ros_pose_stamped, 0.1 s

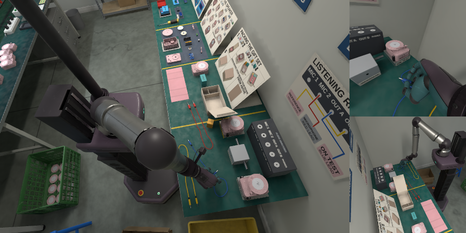R 489 -155 77, 35 32 -88, 67 -74 0, 0, tips 18 35 106, 19 54 109, 7 43 67, -10 41 60, -22 40 55. Base. Camera 402 -338 997, -12 49 -87, 99 4 -11
pose: {position: {x: 0.4889, y: -0.1552, z: 0.0766}, orientation: {x: -0.904, y: -0.349, z: -0.230, w: 0.091}}
gripper: {position: 0.0000}
thumb: {thumb_x: 0.0181, thumb_y: 0.0353, thumb_z: 0.1065}
index: {index_x: 0.0187, index_y: 0.0543, index_z: 0.1086}
middle: {middle_x: 0.0066, middle_y: 0.0435, middle_z: 0.0674}
ring: {ring_x: -0.0102, ring_y: 0.0412, ring_z: 0.0597}
little: {little_x: -0.0218, little_y: 0.0398, little_z: 0.0546}
base: {forward: 0.0000, left: 0.0000, turn_left: 0.000}

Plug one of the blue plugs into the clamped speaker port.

pose: {position: {x: 0.5011, y: -0.1740, z: 0.0759}, orientation: {x: -0.926, y: -0.285, z: -0.235, w: 0.075}}
thumb: {thumb_x: 0.0183, thumb_y: 0.0389, thumb_z: 0.1050}
index: {index_x: 0.0191, index_y: 0.0514, index_z: 0.1071}
middle: {middle_x: 0.0065, middle_y: 0.0436, middle_z: 0.0676}
ring: {ring_x: -0.0104, ring_y: 0.0419, ring_z: 0.0588}
little: {little_x: -0.0215, little_y: 0.0398, little_z: 0.0548}
